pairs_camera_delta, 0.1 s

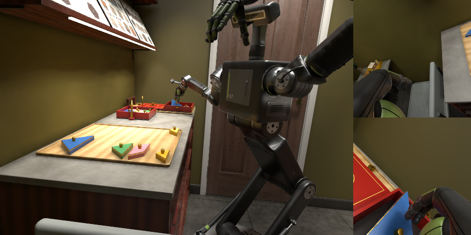R 7 -149 1818, -16 90 41, -18 -44 88, 29, tips 15 24 125, 24 67 125, 6 68 125, -10 40 66, -21 39 59. L 140 -210 603, -4 98 22, 93 -4 38, 96, tips 15 12 123, 21 -106 124, 4 -106 125, -13 -107 122, -28 -104 102. Base. Camera 1196, 4 -98 -22

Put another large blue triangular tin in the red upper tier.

R: position x=-2 y=+7 z=+3 rotation rx=+0.9 ry=-0.1 rz=+2.9 grip=-10 thumb thumb_x=+0 thumb_y=+5 thumb_z=-1 index index_x=+0 index_y=-2 index_z=-1 middle middle_x=+0 middle_y=-2 middle_z=-1 ring ring_x=+0 ring_y=+0 ring_z=-1 little little_x=-1 little_y=+0 little_z=+0 | L: position x=+0 y=+0 z=+0 rotation rx=+0.0 ry=+0.0 rz=-0.1 | base forward=+0 left=+0 turn_left=+0.0
